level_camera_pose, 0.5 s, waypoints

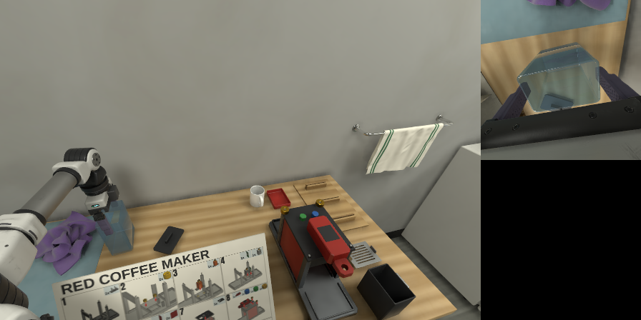R -419 547 468, 0 100 0, -32 0 95, 110. Base. Camera 679, 0 57 82, 100 0 0
R395637367500600500468500595110 B500500500

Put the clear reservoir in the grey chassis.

R395635367500600500468500595094
